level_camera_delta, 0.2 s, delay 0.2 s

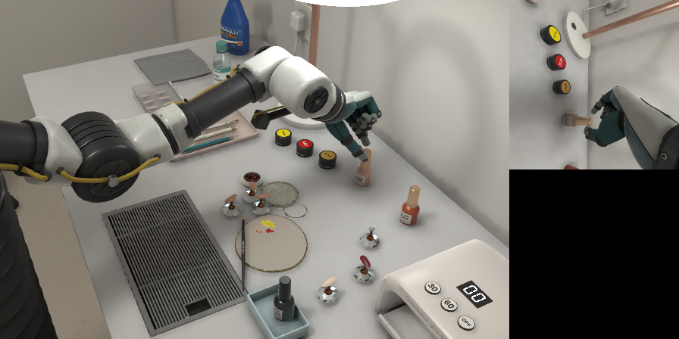R 192 579 817, 56 82 -11, 24 -3 97, 16, tips 15 25 124, 15 68 125, 6 43 74, -10 40 66, -21 39 59. Camera 656, 0 61 79, 100 0 0

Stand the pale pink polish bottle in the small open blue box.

R505513498500500500501t500500501i500501500m500500501r500500501l500500501
